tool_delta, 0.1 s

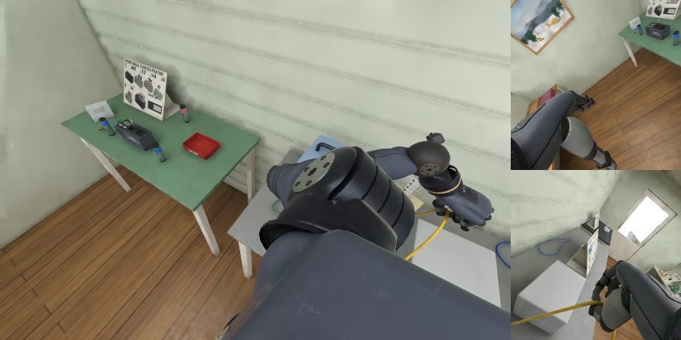R 486 467 234, 24 97 -5, 84 -24 -49, 0, tips 17 41 107, 19 50 108, 7 45 63, -11 43 56, -22 42 51. L -438 271 -61, 0 100 0, 85 0 -53, 96, tips 15 12 123, 21 -106 124, 4 -106 125, -13 -107 122, -28 -104 102. Base. Head -58 50. Camera 846, 0 77 64, 100 0 0

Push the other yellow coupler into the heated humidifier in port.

R493502498504500499501t502510494i502492494m500500501r501499500l501499501 L499500500 B500500500 E501500
